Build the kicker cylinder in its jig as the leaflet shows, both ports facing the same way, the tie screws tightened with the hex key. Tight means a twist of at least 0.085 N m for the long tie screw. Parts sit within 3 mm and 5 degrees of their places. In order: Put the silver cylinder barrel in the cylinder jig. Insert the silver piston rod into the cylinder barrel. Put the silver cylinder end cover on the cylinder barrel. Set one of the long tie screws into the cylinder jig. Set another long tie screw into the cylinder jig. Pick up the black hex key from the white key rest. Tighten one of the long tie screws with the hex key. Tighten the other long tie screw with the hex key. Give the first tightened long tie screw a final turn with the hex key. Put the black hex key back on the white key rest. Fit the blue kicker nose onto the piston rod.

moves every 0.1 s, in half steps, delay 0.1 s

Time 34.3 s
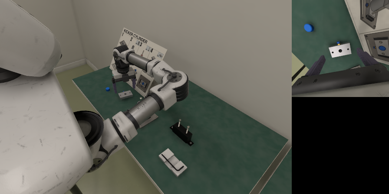C541 R471656442500600500591500541100e527593372

R501524499500500500492
R501532499
R500536500500500500497
R500532500
R500526497
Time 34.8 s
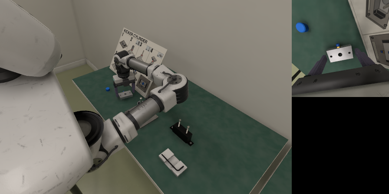C541 R471664442500600500591500541089e528596372

R500520497
R500514500
hold
R499504501500500500493
hold
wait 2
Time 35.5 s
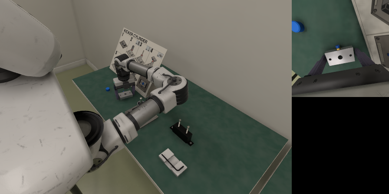C541 R471667441500600500591500541089e528599373

hold
hold
R500504500500500500495
hold
hold
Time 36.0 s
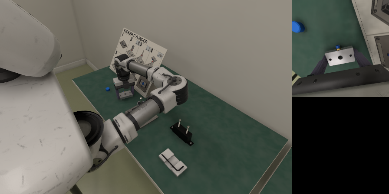C541 R471667441500600500591500541077e528599373

R500504500500500500460
R500504500500500500460
R500504500500500500490
R500504500500500500490
R500504500500500500490
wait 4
R501490499
R501474499
